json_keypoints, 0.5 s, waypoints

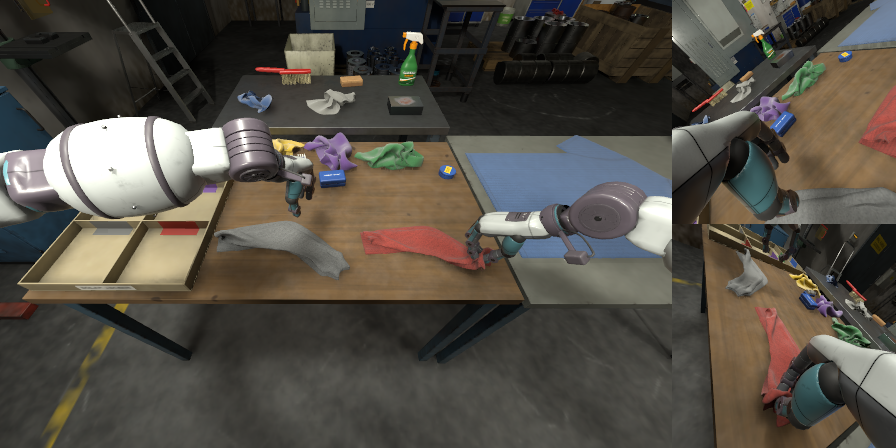R 552 -373 862, -5 -5 -100, 69 72 -7, 2, tips 22 50 151, 29 74 154, 6 72 153. L 672 91 935, -1 0 -100, -96 29 1, 44, tips 22 -25 154, 30 -90 155, 6 -90 155. Base. Head 0 50. Camera 205 0 1407, 64 0 -77, 0 -100 0
{"right": {"points": [557.8, -366.9, 982.1, 544.5, -380.7, 863.1, 559.6, -364.8, 861.6], "thumb": [22.3, 50.4, 151.4], "index": [28.9, 73.8, 153.6], "middle": [6.1, 71.9, 152.9]}, "left": {"points": [672.7, 90.8, 1055.1, 641.1, 100.4, 935.4, 702.7, 81.9, 934.9], "thumb": [21.6, -25.4, 153.5], "index": [30.0, -90.1, 154.8], "middle": [5.9, -90.1, 154.5]}, "base": [0.0, 0.0, 0.000], "head": [0.001, 0.879]}

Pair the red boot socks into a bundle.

{"right": {"points": [580.1, -343.0, 998.7, 558.3, -365.4, 882.4, 571.9, -351.2, 878.8], "thumb": [24.3, 71.3, 142.6], "index": [28.9, 56.5, 147.7], "middle": [6.4, 66.5, 150.6]}, "left": {"points": [672.4, 90.8, 1054.4, 641.0, 100.3, 934.6, 702.3, 81.9, 934.2], "thumb": [21.7, -25.3, 153.5], "index": [30.0, -90.2, 154.8], "middle": [5.9, -89.9, 154.5]}, "base": [0.0, -0.1, 0.000], "head": [-0.001, 0.878]}
